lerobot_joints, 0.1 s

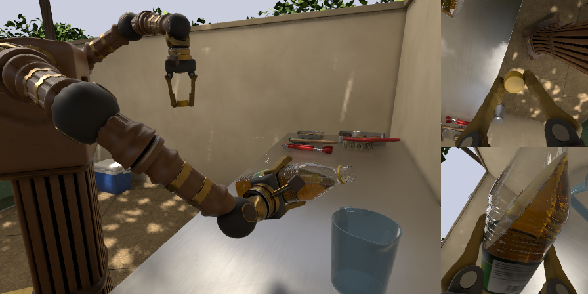R joints 71 63 64 60 -122 54 101, 603 -464 1084, 87 50 0, 19 -33 -92, 88. L joints 124 -15 69 67 -48 -78 153, 419 -149 1253, 0 0 -100, -99 15 0, 34. Torso joints 581. Camera 260 -971 1329, 31 92 -26, 95 -33 -3
{"right_j1.pos": 71.3, "right_j2.pos": 62.7, "right_j3.pos": 63.7, "right_j4.pos": 60.1, "right_j5.pos": -121.6, "right_j6.pos": 53.5, "right_j7.pos": 100.9, "right_grip.pos": 88, "left_j1.pos": 123.6, "left_j2.pos": -15.4, "left_j3.pos": 68.7, "left_j4.pos": 66.9, "left_j5.pos": -48.5, "left_j6.pos": -78.2, "left_j7.pos": 153.4, "left_grip.pos": 34, "t1.pos": 580.9}

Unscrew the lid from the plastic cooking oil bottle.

{"right_j1.pos": 70.4, "right_j2.pos": 63.7, "right_j3.pos": 65.8, "right_j4.pos": 61.0, "right_j5.pos": -122.9, "right_j6.pos": 52.3, "right_j7.pos": 108.3, "right_grip.pos": 79, "left_j1.pos": 123.7, "left_j2.pos": -15.2, "left_j3.pos": 68.7, "left_j4.pos": 67.4, "left_j5.pos": -48.5, "left_j6.pos": -78.0, "left_j7.pos": 153.6, "left_grip.pos": 24, "t1.pos": 581.4}
